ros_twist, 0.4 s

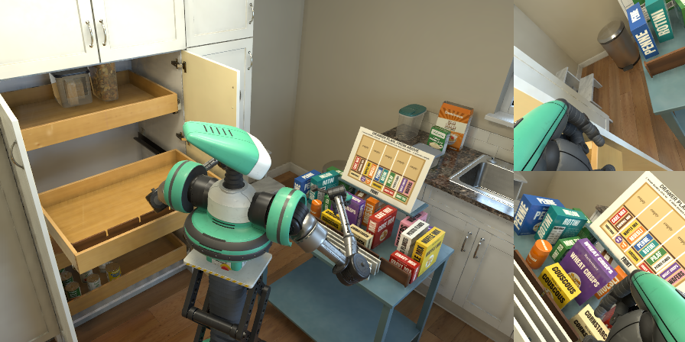R 472 -284 1070, 17 -1 -99, 99 -1 17, 13, tips 15 27 124, 15 67 126, 7 43 74, -10 40 66, -22 39 59. L 472 232 1057, 0 0 -100, -100 1 0, 13, tips 15 -27 124, 15 -67 125, 7 -43 74, -10 -40 66, -22 -39 60. Base. Camera -1088 -561 2153, 79 34 -50, 42 -91 4

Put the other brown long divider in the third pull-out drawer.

right_twist: {linear: {x: 0.000, y: 0.000, z: 0.000}, angular: {x: 0.00, y: 0.00, z: 0.00}}
right_gripper: {position: 0.013}
right_thumb: {thumb_x: 0.000, thumb_y: 0.000, thumb_z: 0.000}
right_index: {index_x: 0.000, index_y: 0.000, index_z: 0.000}
right_middle: {middle_x: 0.000, middle_y: 0.000, middle_z: 0.000}
right_ring: {ring_x: 0.000, ring_y: 0.000, ring_z: 0.000}
right_little: {little_x: 0.000, little_y: 0.000, little_z: 0.000}
left_twist: {linear: {x: 0.000, y: 0.000, z: 0.000}, angular: {x: 0.00, y: 0.00, z: 0.00}}
left_gripper: {position: 0.013}
left_thumb: {thumb_x: 0.000, thumb_y: 0.000, thumb_z: 0.000}
left_index: {index_x: 0.000, index_y: 0.000, index_z: 0.000}
left_middle: {middle_x: 0.000, middle_y: 0.000, middle_z: 0.000}
left_ring: {ring_x: 0.000, ring_y: 0.000, ring_z: 0.000}
left_little: {little_x: 0.000, little_y: 0.000, little_z: 0.000}
cmd_vel: {linear: {x: 0.012, y: 0.001}, angular: {z: -0.117}}
